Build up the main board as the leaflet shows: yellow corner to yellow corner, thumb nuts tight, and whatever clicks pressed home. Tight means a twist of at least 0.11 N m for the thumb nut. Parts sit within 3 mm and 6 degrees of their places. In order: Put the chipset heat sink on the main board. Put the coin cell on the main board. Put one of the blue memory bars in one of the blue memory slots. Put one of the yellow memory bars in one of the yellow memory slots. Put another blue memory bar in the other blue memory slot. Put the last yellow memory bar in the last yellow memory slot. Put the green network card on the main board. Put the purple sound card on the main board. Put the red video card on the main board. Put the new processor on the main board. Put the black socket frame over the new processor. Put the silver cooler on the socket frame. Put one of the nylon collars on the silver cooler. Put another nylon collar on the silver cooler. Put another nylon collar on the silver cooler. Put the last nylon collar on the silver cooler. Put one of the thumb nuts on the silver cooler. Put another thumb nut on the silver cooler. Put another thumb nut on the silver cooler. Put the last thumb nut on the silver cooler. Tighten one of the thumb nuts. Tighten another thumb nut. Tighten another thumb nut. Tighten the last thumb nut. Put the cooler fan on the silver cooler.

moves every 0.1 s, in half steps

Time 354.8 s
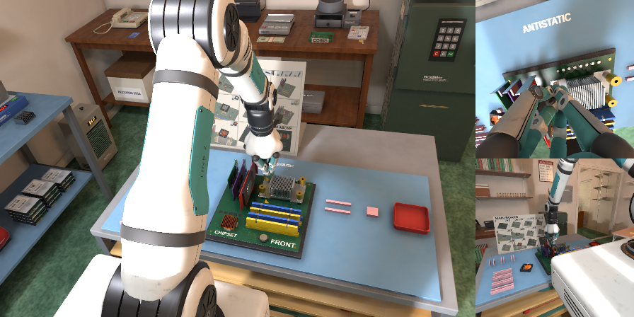C541 R504676439502600503506503400008t500491647i506495651m513501651r509512649l503504645e485543367

R502548486492530503500
hold
Rr512459470
hold
R502544486
R503518490
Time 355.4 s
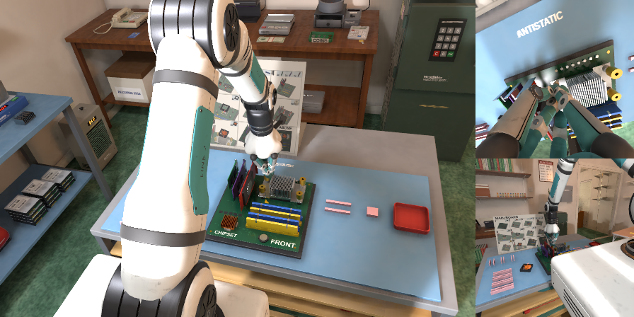C541 R504676438501600502497503400009t500491647i506495651m514501651r510512648l504504645e485543367

R504492495494496502500
R505486496496468501500i459517467
R502488496498438501500i461516470m467471469r512461471l528506476
R501492494498424501500t500519487i469514478m471477476r507468479l518503486
R503494498500420500500t500505495i489507491m484494490r497485492l497497500
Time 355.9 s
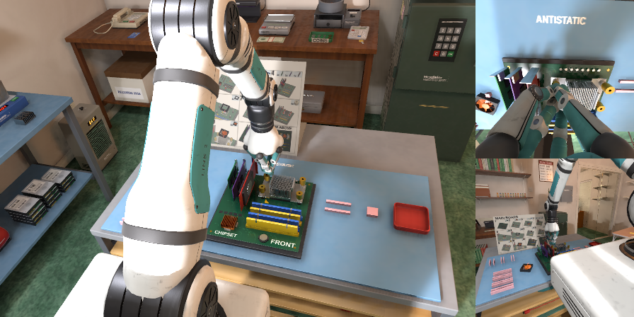C541 R505674438500600500542500409011t500491647i508494651m515500651r511512648l505504644e485542366

R504496499500420500500t500495499i505502496m496510498r486501499l484492503
R502498499500426500500t500503499i501503498m491506499r486496502l488493505
R500500497500454500500t500506499i494505498m486500498r491490501l496496503
Rt500506500i492504500m488495499
R500504497t500508499
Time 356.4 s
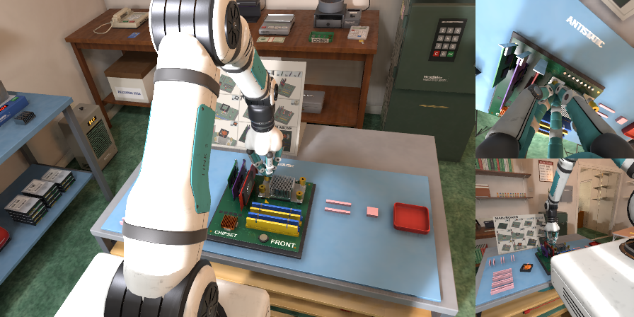C541 R505674438501600500576500435007t500488649i510496652m509509652r496511652l493499650e485542366

R500508497t500510495i484506493m487486492r508484493l513503494
R502512496t500519488i471510483m479474482r516473483l526507485
R502514496t500523485i466512478m476470477r519469478l531509480
R501516494t500529479i458515467m471463466r525461466l540511469
R501520494i458515467m471464466l539512469
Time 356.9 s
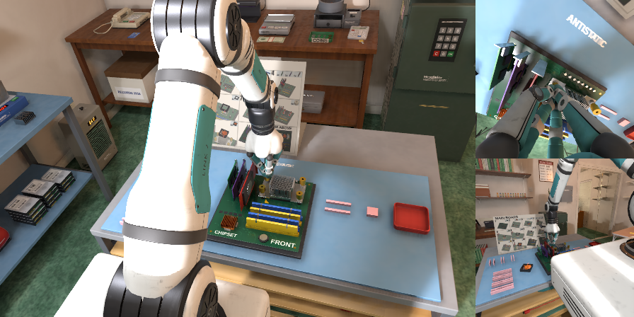C541 R505676438501600500576500435003t500490648i507496651m508506651r498509651l496499649e485543367

R500526493
R500532493t500528480r523462467
Rl537511470
hold
hold
R501542492
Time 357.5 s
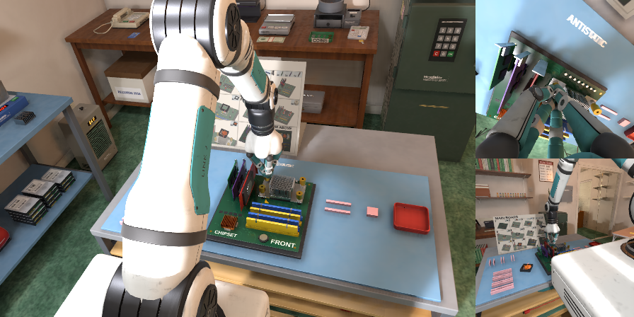C541 R505676438501600501576500435003t500490648i507496651m508506651r499509651l497500649e485543367

R500550490498502501500
R500552490498520501500
R500552490496538501500
R501550492496546501500i458515466l537511469
R501550492496548501500r521461467
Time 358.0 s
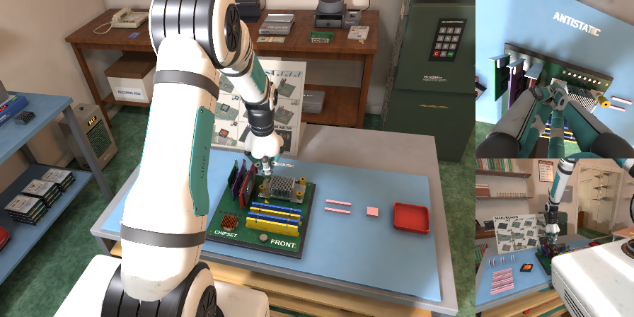C541 R504676437500600502556501417003t500491648i507495651m509503651r502510650l498501648e485543367

R501550492496548501500
R503550490496548501500
R503550490496550501500l536509470
R503550490496550501500
R503548490496550501500
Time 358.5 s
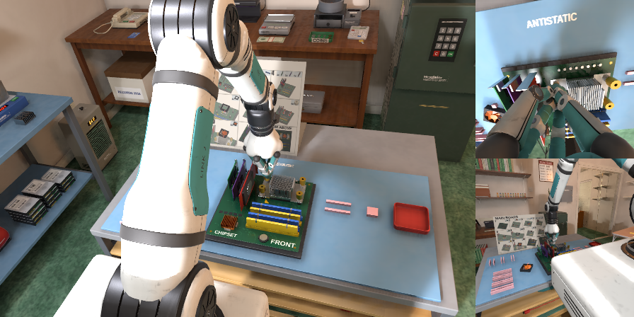C541 R504676438501600502514502401005t500490648i507494651m511501650r505511649l500503647e485543367

R502548489494546502500
R503548488495528504500l534508471
R502548486495512504500
R502548486494504502500
Rl534508472
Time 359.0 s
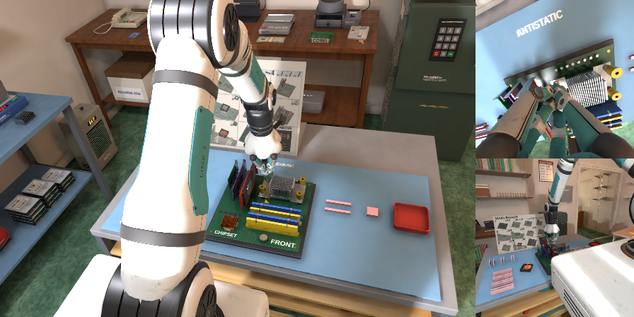C541 R504676438502600503497503400006t500490648i506494651m512500650r507510649l500502647e485543367

hold
R503542488
R504518492
R505492496l533508472
R505484496t500527481i461517469m467472470r513462472l530507475
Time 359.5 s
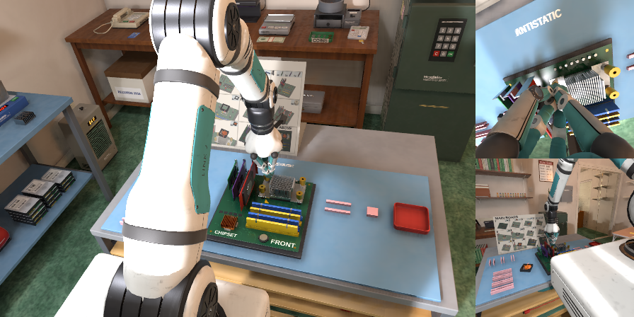C541 R505675438501600500497500400008t500490648i507494651m513500650r508511648l502503646e485543366

R503484498498494501500t500526482i461516471m469471471r513463473l529507477
R500488497500456500500t500518487i471513479m474479479r508471481l519504485
R500492497500416500500t500502495i491507491m487496491r496488493l499497496
R500498497498400501500t500491500i508501496m498511498r483503499l484493502
R502500499498396501500t500493499i511500497m499513498r483506500l481492501
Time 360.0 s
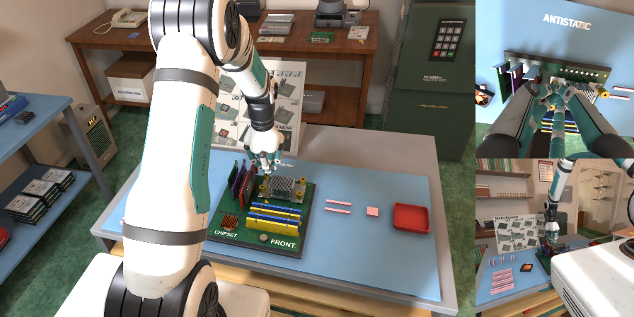C541 R505673438501600499555499417011t500485647i510494649m513506649r500511648l496499645e484542365

R502500499501396502500i511500499m497511497r487507500
R503498498501396502500t500502500i501502499m497502498r496499500l495498501
R502498496500426500500t500506500i493503499m493495499r502492499l504501501
R500500497500470500500i492503498m495496499r502492499l505501500
R500504497500494500500t500506499i493502499m495495499r503493499l506502499
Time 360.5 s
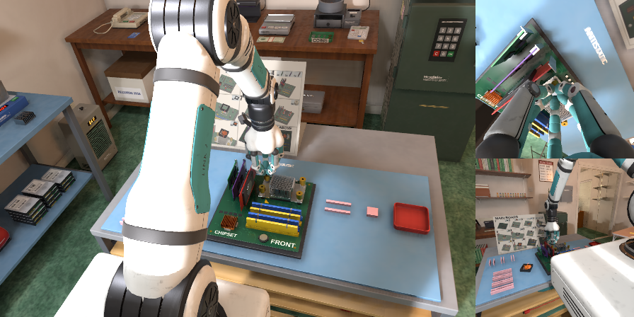C541 R505673438500600500594500466008t500488647i511496647m507509648r493510648l488496648e485542365

Rt500506500i493502500m495494501r504493501l507502501
R502504499i493503501r505493501l507502501
R502506499t500507499i492503500m495493500l508503500
Rt500507496i489504494m492489495r508489495l513504495
Rt500516490i476508486m484478486r516478486l526509487
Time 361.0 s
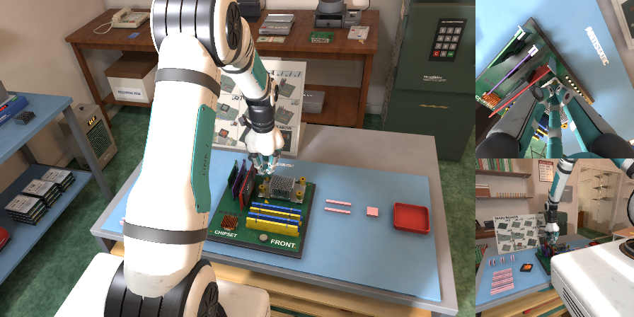C541 R505675438500600500594500465004t500490649i509497650m506508651r494508652l491497651e485543366

Rt500524483i464512475m476468474r523468474l537512475
Rt500528480i459514469m473463467r527463467l543514467
Ri460514468r526464467l542514467
R500502497i460514467m473464466l540513468
R502504496
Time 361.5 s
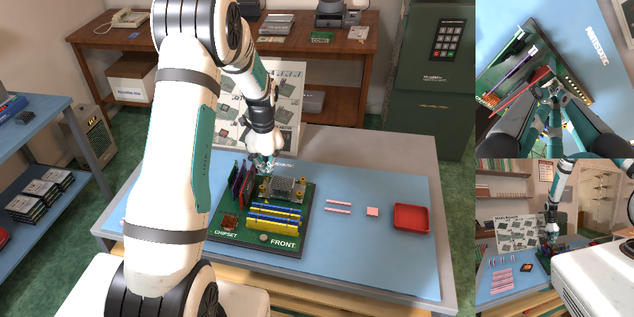C541 R505675438500600500594500465001t500491648i507496651m506506651r497507651l495498650e485543366

R502506496
R502510496
R500514497
R501520494
R500526493m473465467
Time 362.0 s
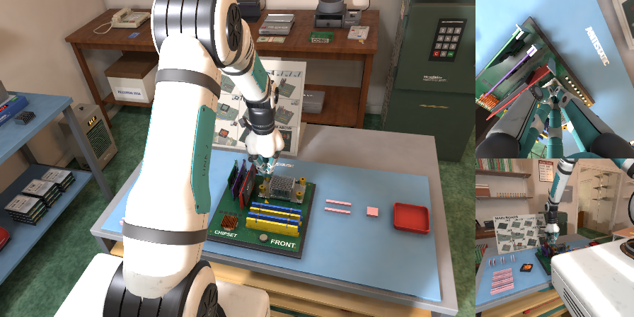C541 R505676438501600501594500465001t500491648i507497651m506506651r497507651l495498650e485543367

R499532491
R500534490
hold
hold
R499544488
R499552488496502501500
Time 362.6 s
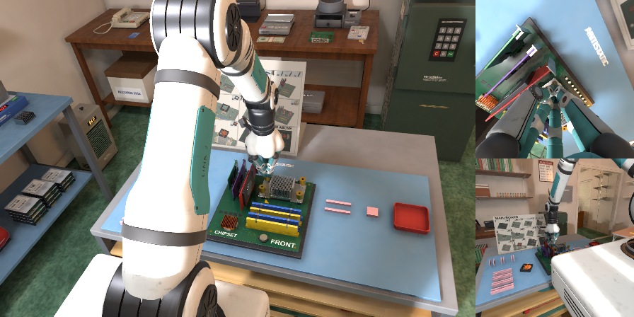C541 R505676438501600502594500465001t500491648i506497650m506506651r497507651l495498650e485543367

R499554488494516502500r525464467
R499554488494530502500
R499554488494538502500
R499554488494540502500i461514468
R499554488494538502500
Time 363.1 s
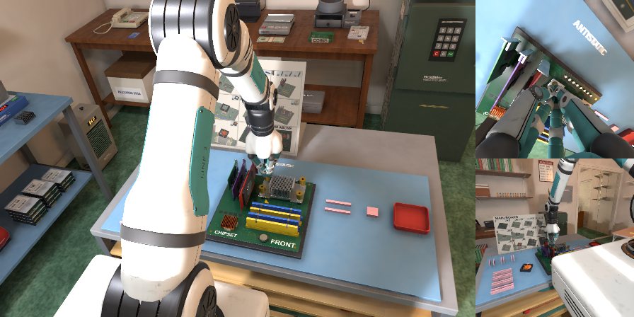C541 R505676438501600503582501442000t500491648i506496650m505506651r499508650l495499650e485543367

R499552488494532502500m473465467
R501552487492520503500
hold
hold
hold
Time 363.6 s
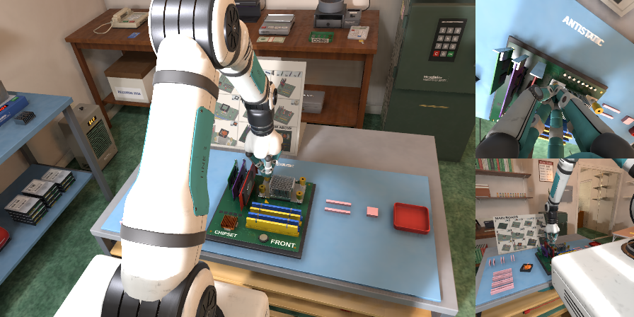C541 R505676438501600503572501431001t500491648i506496650m506505651r500508650l495499649e485543367

hold
R501554487495518504500
R502554489495534504500
R502554489494526502500
hold
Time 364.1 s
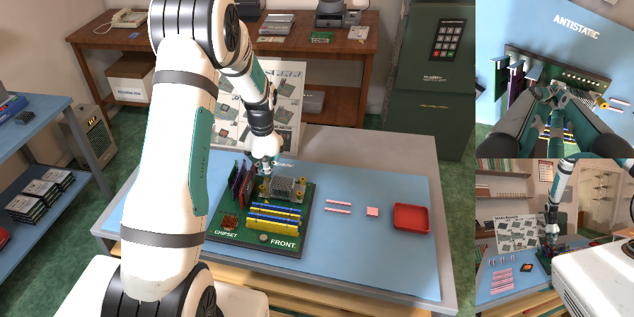C541 R504676438501600503560502420001t500491648i506496650m507505651r501508650l496500649e485543367

hold
R502554489492516503500
R502554489492530503500
R502554489494522502500l538511469
hold
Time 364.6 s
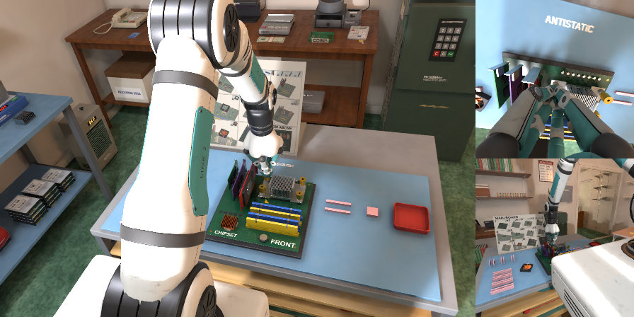C541 R504676438502600503549502413003t500491648i506496650m509504651r501509650l497500649e485543367

hold
R503554488494518505500
R503554488494530505500
R502554486494522502500
Rl537510470
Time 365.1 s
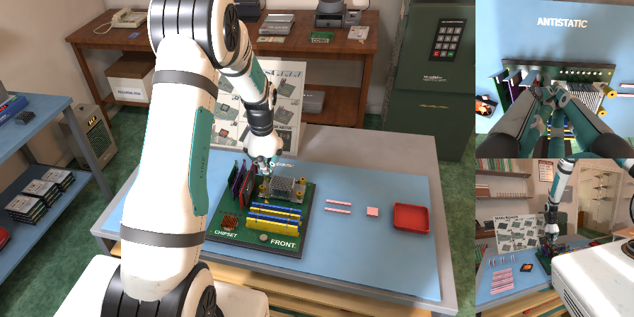C541 R504676438502600503536502407004t500490648i506495650m510503651r502509650l498501648e485543367

hold
R503554488492502503500
hold
hold
R503528488t500527481i462515468m471468469r519463469l536509471
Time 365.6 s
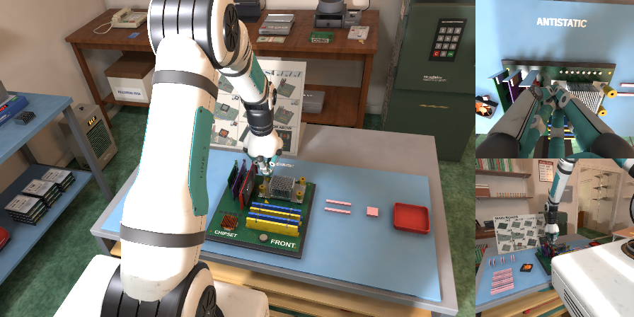C541 R504676438501600503536502407004t500490648i507495651m510503651r502509650l498501648e485543367

R503506488494496502500t500520486i472512478m478476479r514470478l526506481
R505486489494466502500t500506494i492506492m488493491r502489492l505500495
R506470488496432501500t500497498i507501497m499506495r492503497l490495499
R511470492498412501500t500496499i509500498m501509497r488505499l487494500
R516482491500404500500i505501497m501507498r490502499l489495499
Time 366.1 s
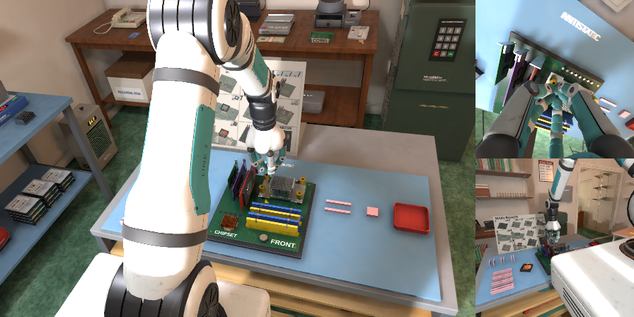C541 R506671436500600500578500438012t500486647i513495648m511510648r495513648l491498647e485540364

R520492493500400500500m498503498r496500498l493497500
R520498493500400500500m497501499r498498499
R520500493500400500500r499499499
R519500491500400500500
R519498491500400500500
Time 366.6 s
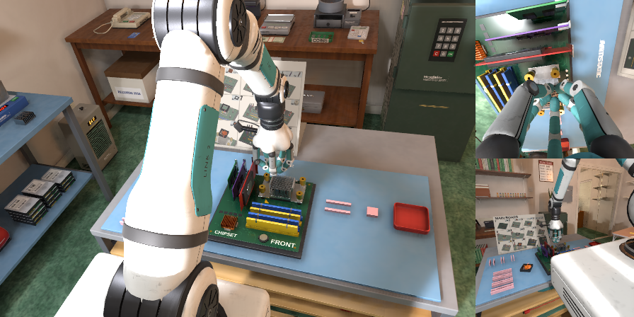C541 R511671435500600500596500527013t500486647i514495647m509512647r492512647l486496647e487540363

R518498494500400500500
R516498495500400500500
R515500494500400500500
R515500494500402500500
R515500494499402498500
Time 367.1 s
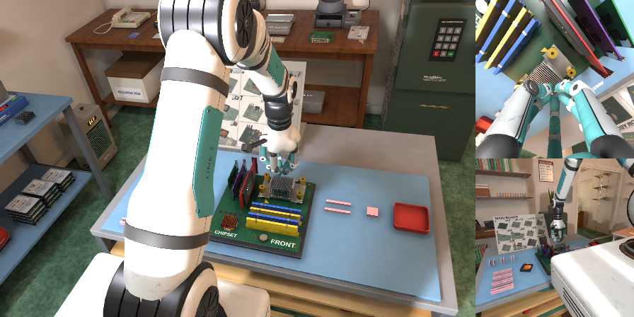C541 R516670434500600500535500594013t500486647i514495647m508512647r491512647l486496647e489540362

R517500493499400498500
R517500493500400500500
R515498494500400500500
R515498494500400500500
R515498494500400500500
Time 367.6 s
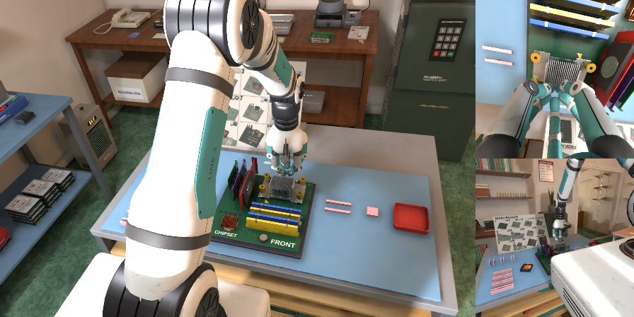C541 R520670433500600500444500583013t500486647i514495647m508512647r491512647l486496647e490540362

R517500493500400500500
R518500494500400500500
R518498494500400500500
R518498494500400500500
R520498493500400500500
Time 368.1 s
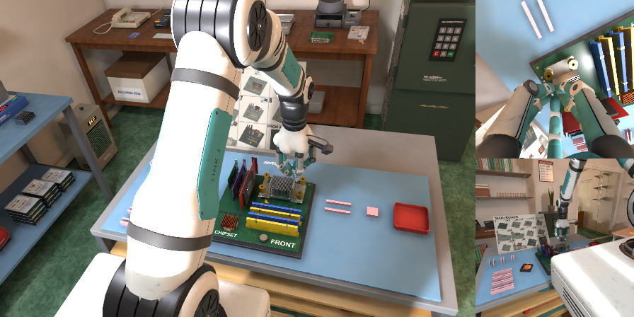C541 R525670432500600500400500503013t500486647i514495647m508512647r491512647l486496647e493541361

R521500492502400499500
R521502492502402499500
R520504493500414500500
R515506494500430500500
R511510495500450500500
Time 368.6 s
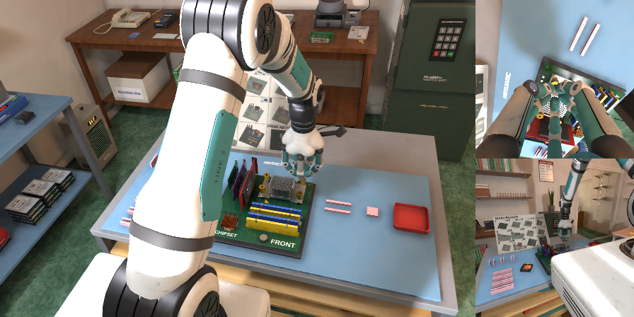C541 R529672430500600500428500431013t500486647i514495647m508512647r491512647l486496647e495542361

R505510496500468500500
hold
R500500497502496499500
hold
hold
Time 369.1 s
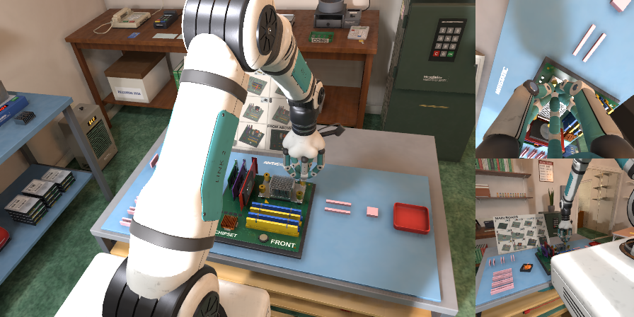C541 R530673430500600500435500424013t500486647i514495647m508512647r491512647l486496647e496542362

Rt500502500i499501500m499498500r501498500l502500500
Rt500505500i495502500m497495500r503495500l505501500
R500502497
R502508499t500505500i495502500m496495499r504495499l505502500
R500512497t500506499i494502499m495493501r505493501l507502500
R500512497500508500500t500507499i492502501r505493501l508503501
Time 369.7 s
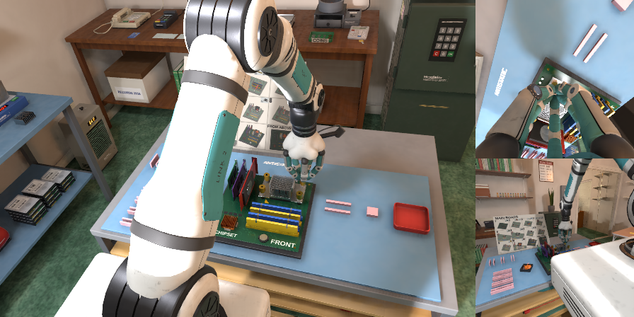C541 R530675430500600500435500424006t500490648i511497648m507509649r493509649l489497649e496543362

R499510496500544500500t500505498i490503499m494492498r506492498l510503499
R499506496500580500500t500514492i481506488m487482488r513483487l519506487
R499508496500598500500t500523485i469510476m478470477r521471477l532510477
R500508497498604501500t500529480i463513466m473464467r525464467l539512467
R502508496498604501500
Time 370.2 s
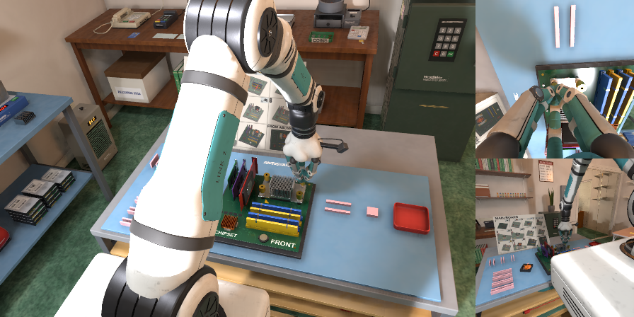C541 R530675430500600500401500484000t500493647i509497649m505506651r496507651l492498650e496544363

R501508494500604500500t500526481i464512468
R501508494500604500500m474465467
R501508494498604501500
R501508494497604500500
R501508494497602500500
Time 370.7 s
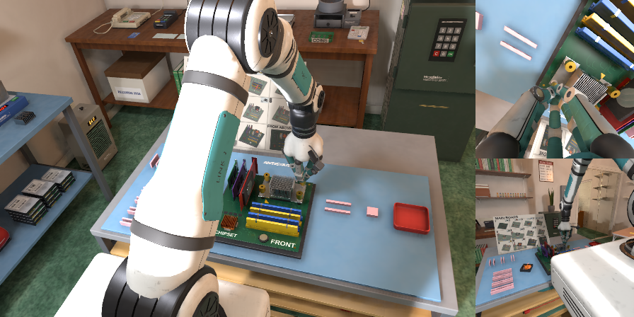C541 R530675431500600500431500572000t500493647i509497649m505506651r496507651l492498650e496544363

R500508493500602500500
R500508493500604500500
R500510493498604501500
R500510493498604501500
R500510493498604501500
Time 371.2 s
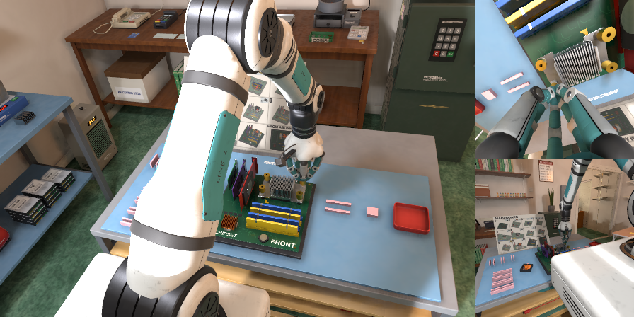C541 R530675430500600501520499598000t500493647i509497649m505506651r496506651l492498650e496544363

R500510493498604501500
R498510494498604501500r524466467
R498510494498602501500
R498510494498602501500
R498510494500604500500
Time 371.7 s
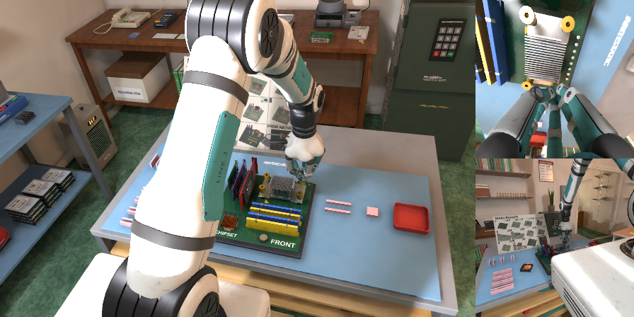C541 R530675430500600500592500539000t500493647i509497649m505506651r496506651l492498650e496544363

R498510494500604500500
R498510494501604502500
R498510494500604503500
R498510497498602501500
R498510497500602500500
